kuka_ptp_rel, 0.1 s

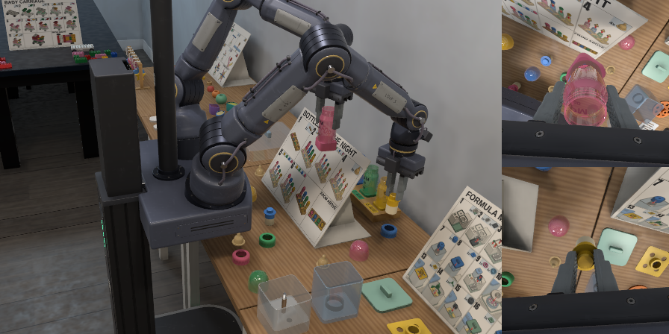R joints 15 32 5 92 -28 56 -15, 492 -321 238, 0 0 -100, 35 -94 0, 20. L joints -52 43 -3 77 -11 75 74, 385 -129 376, 0 0 -100, 36 -93 0, 48. Torso joints 594. Base. Camera -307 -1322 954, 32 82 -47, 93 -35 3

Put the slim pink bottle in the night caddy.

R: PTP_REL {A1 -2.34, A2 2.07, A3 0.11, A4 -1.91, A5 -0.12, A6 0.70, A7 2.29}
R: GRIP(13.6)
L: PTP_REL {A1 2.12, A2 -0.60, A3 -0.65, A4 -0.44, A5 -0.17, A6 0.46, A7 -2.00}
L: GRIP(40.1)
